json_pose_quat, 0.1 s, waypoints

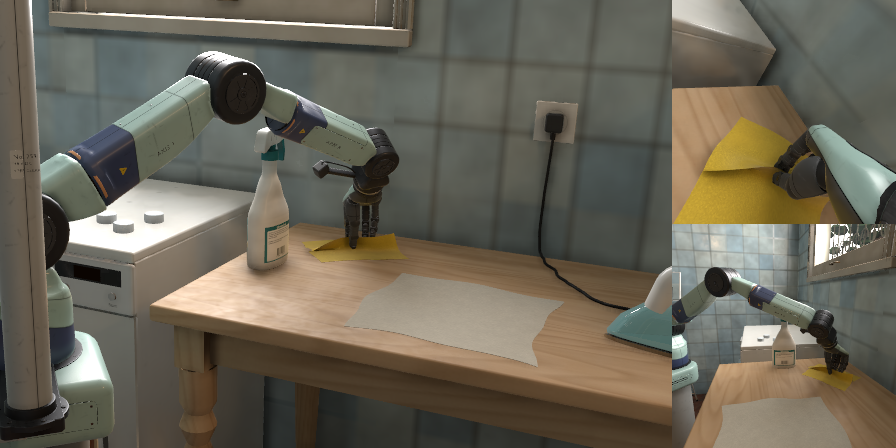R 341 -669 18, 0 0 -100, 97 -26 0, 0, tips 15 37 125, 21 50 126, 8 49 126, -12 47 122, -28 49 109. Camera -1139 32 489, 88 -39 -26, -40 -92 4
{"arm": {"position": [0.341, -0.669, 0.018], "rotation": [0.002, -0.792, -0.610, 0.000], "gripper": 0.000, "thumb": [0.015, 0.037, 0.125], "index": [0.021, 0.050, 0.126], "middle": [0.008, 0.049, 0.126], "ring": [-0.012, 0.047, 0.122], "little": [-0.028, 0.049, 0.109]}}

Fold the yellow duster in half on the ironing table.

{"arm": {"position": [0.352, -0.669, 0.016], "rotation": [-0.002, -0.795, -0.606, 0.001], "gripper": 0.001, "thumb": [0.020, 0.072, 0.107], "index": [0.019, 0.031, 0.116], "middle": [0.005, 0.039, 0.120], "little": [-0.028, 0.050, 0.109]}}
